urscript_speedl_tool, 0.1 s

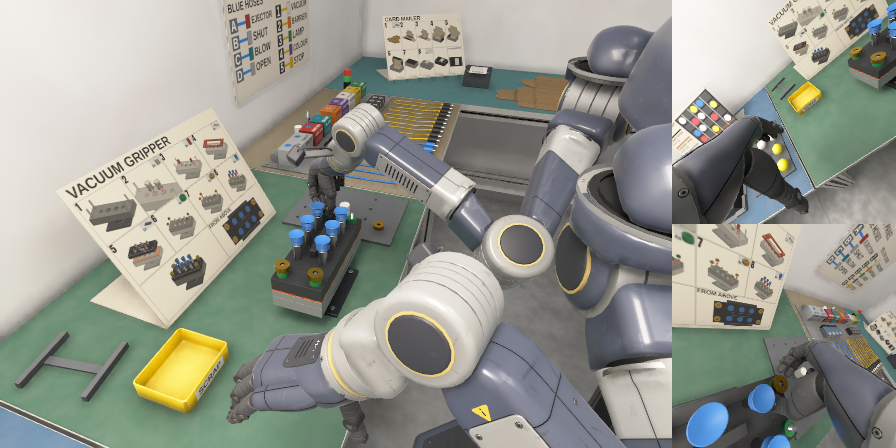R -23 475 748, 0 100 0, -42 0 91, 34, tips 15 22 124, 24 71 125, 7 71 125, -10 40 66, -21 39 60. L -30 411 248, 0 100 0, 92 0 -40, 96, tips 15 12 123, 21 -106 124, 4 -106 125, -13 -107 122, -28 -104 102. Base. Camera 1411, 0 57 82, 100 0 0

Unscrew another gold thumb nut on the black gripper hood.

speedl(in_tool([0.000, 0.000, 0.000, 0.00, 0.00, 0.00]), a=5) # right
rq_move(186) # right
set_thumb([0.000, 0.000, 0.000]) # right
set_index([0.000, -0.009, 0.000]) # right
set_middle([0.000, -0.012, 0.000]) # right
set_ring([0.000, 0.000, 0.000]) # right
set_little([0.000, 0.000, 0.000]) # right
speedl(in_tool([0.000, 0.000, 0.000, 0.00, 0.00, 0.00]), a=5) # left
rq_move(0) # left
set_thumb([0.000, 0.000, 0.000]) # left
set_index([0.000, 0.000, 0.000]) # left
set_middle([0.000, 0.000, 0.000]) # left
set_ring([0.000, 0.000, 0.000]) # left
set_little([0.000, 0.000, 0.000]) # left
set_base([0.000, 0.000, 0.00])
